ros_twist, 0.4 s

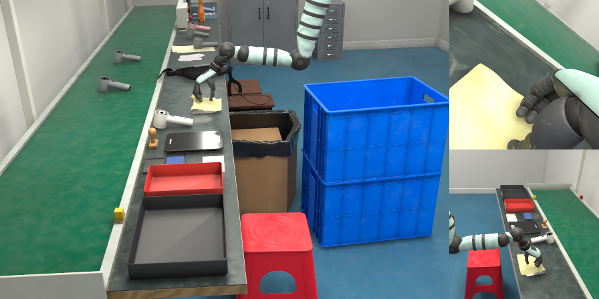R 512 0 34, -4 3 -100, 100 0 -4, 30, tips 15 24 125, 22 69 125, 5 70 125, -13 70 122, -33 70 109. Base. Camera 463 2209 792, -1 -91 -42, -100 3 -4

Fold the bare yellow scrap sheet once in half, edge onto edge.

twist: {linear: {x: 0.009, y: -0.007, z: -0.041}, angular: {x: 0.03, y: 0.09, z: 0.04}}
gripper: {position: 0.030}
thumb: {thumb_x: 0.000, thumb_y: 0.000, thumb_z: 0.000}
index: {index_x: 0.000, index_y: 0.000, index_z: 0.000}
middle: {middle_x: 0.000, middle_y: 0.000, middle_z: 0.000}
ring: {ring_x: 0.000, ring_y: 0.000, ring_z: 0.000}
little: {little_x: 0.000, little_y: 0.000, little_z: 0.000}
cmd_vel: {linear: {x: 0.000, y: 0.000}, angular: {z: 0.000}}
